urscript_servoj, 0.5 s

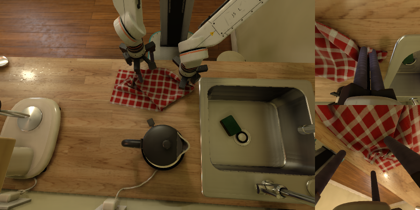R joints 148 -8 4 104 19 -49 101, 595 -167 953, 3 0 -100, 100 8 3, 106. L joints 117 14 52 84 -36 -77 87, 651 33 924, 1 0 -100, -21 98 0, 9. Torso joints 705. Camera 963 -43 1601, -29 -6 -96, -5 100 -5
servoj([2.5897, -0.1382, 0.0759, 1.8179, 0.3336, -0.8470, 1.7681]) # right
rq_move(22) # right
servoj([2.0485, 0.2506, 0.9046, 1.4623, -0.6338, -1.3451, 1.5249]) # left
rq_move(235) # left
set_torso([0.705])

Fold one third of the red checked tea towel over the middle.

servoj([2.5363, -0.1256, 0.0843, 1.8329, 0.2855, -0.7632, 1.6646]) # right
rq_move(57) # right
servoj([2.0470, 0.2492, 0.9042, 1.4615, -0.6334, -1.3441, 1.5244]) # left
rq_move(244) # left
